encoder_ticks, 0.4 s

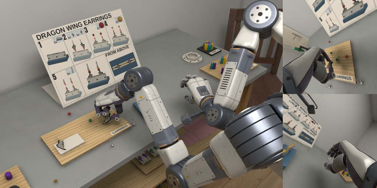R joints 102 -17 -133 108 -145 115 -34, 501 51 99, 73 -18 -65, 65 -11 76, 30, tips 15 24 124, 21 69 125, 4 69 125, -12 70 122, -27 72 109. L joints 25 2 6 109 -28 -101 16, 552 347 51, -6 15 -99, -78 -63 -5, 11, tips 17 -28 107, 18 -64 108, 6 -44 67, -10 -42 60, -22 -40 55. Torso joints 682. Base. Camera -148 599 715, 70 -39 -60, -48 -88 0
3204,1853,536,3281,396,3358,1657,30,15,24,124,21,69,125,4,69,125,-12,70,122,-27,72,109,2330,2067,2111,3290,1726,901,2236,11,17,-28,107,18,-64,108,6,-44,67,-10,-42,60,-22,-40,55,682,0,0,2048

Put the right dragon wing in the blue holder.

3205,1853,537,3281,396,3358,1657,30,15,24,124,21,69,125,4,69,125,-12,71,122,-27,72,109,2288,2092,2094,3383,1908,901,2260,8,17,-29,106,18,-59,106,6,-44,67,-10,-42,60,-21,-40,55,682,0,0,2048
